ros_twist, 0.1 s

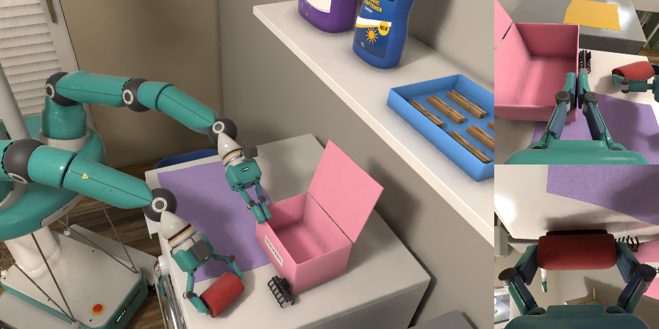R 817 -189 879, 73 -23 -64, 30 95 0, 96. L 835 -20 966, 71 -58 -40, -63 -78 1, 2. Camera 1069 -619 1665, -31 69 -65, 91 41 0

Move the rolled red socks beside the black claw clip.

right_twist: {linear: {x: 0.000, y: 0.000, z: 0.000}, angular: {x: 0.00, y: 0.00, z: 0.00}}
right_gripper: {position: 0.096}
left_twist: {linear: {x: 0.000, y: 0.000, z: 0.000}, angular: {x: 0.00, y: 0.00, z: 0.00}}
left_gripper: {position: 0.000}
